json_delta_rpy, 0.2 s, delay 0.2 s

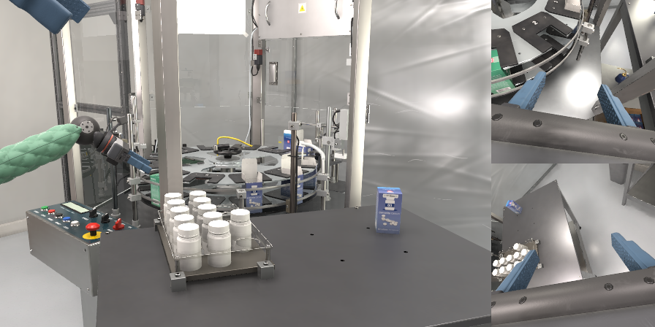R 586 -387 468, 72 23 -66, 17 -97 -15, 110. L 461 562 111, 80 19 -56, 23 -97 0, 79. Camera 737 -814 422, 2 98 -22, 100 -2 0

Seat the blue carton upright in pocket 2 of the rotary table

{"right": {"position": {"x": -0.5, "y": 0.0, "z": 0.1}}, "left": {"position": {"x": -2.6, "y": -47.2, "z": 9.3}, "rotation": {"roll": -0.3, "pitch": 0.2, "yaw": -7.9}}}
